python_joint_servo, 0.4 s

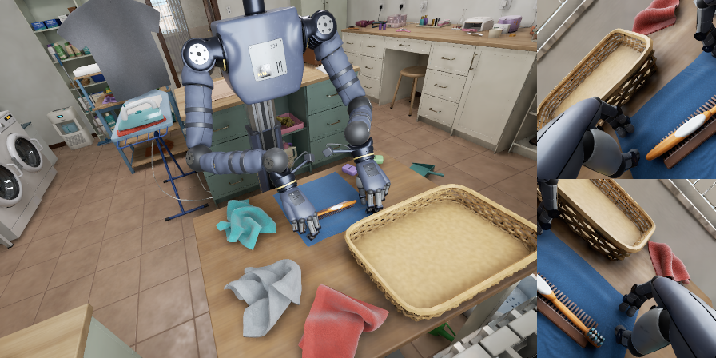R joints 25 21 -41 97 10 -70 35, 555 -103 14, 2 0 -100, 99 15 2, 20, tips 15 32 123, 23 67 125, 6 67 124, -10 40 64, -21 39 58. L joints 23 19 -39 97 9 -71 33, 555 102 15, 3 0 -100, -99 14 -3, 24, tips 15 -29 124, 23 -67 125, 6 -68 125, -10 -40 65, -21 -39 59. Torso joints 798. Base. Camera 1017 -300 584, -78 19 -59, 34 93 -15
right.servo_j([0.430, 0.364, -0.719, 1.695, 0.180, -1.220, 0.615])
right.gripper.move(0.020)
right.move_thumb(0.015, 0.032, 0.123)
right.move_index(0.023, 0.067, 0.125)
right.move_middle(0.006, 0.067, 0.124)
right.move_ring(-0.010, 0.040, 0.064)
right.move_little(-0.021, 0.039, 0.058)
left.servo_j([0.403, 0.330, -0.673, 1.697, 0.151, -1.232, 0.581])
left.gripper.move(0.024)
left.move_thumb(0.015, -0.029, 0.124)
left.move_index(0.023, -0.067, 0.125)
left.move_middle(0.006, -0.068, 0.125)
left.move_ring(-0.010, -0.040, 0.065)
left.move_little(-0.021, -0.039, 0.059)
torso.move(0.798)
base.move(0.000, 0.000, 0.000)

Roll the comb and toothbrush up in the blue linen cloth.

right.servo_j([0.420, 0.370, -0.719, 1.711, 0.176, -1.224, 0.620])
right.gripper.move(0.007)
right.move_thumb(0.016, 0.043, 0.120)
right.move_index(0.022, 0.059, 0.124)
right.move_middle(0.006, 0.059, 0.122)
right.move_ring(-0.010, 0.040, 0.063)
left.servo_j([0.392, 0.335, -0.673, 1.711, 0.146, -1.234, 0.585])
left.gripper.move(0.016)
left.move_thumb(0.015, -0.031, 0.124)
left.move_index(0.023, -0.062, 0.125)
left.move_middle(0.006, -0.062, 0.125)
left.move_ring(-0.010, -0.040, 0.067)
left.move_little(-0.021, -0.039, 0.060)
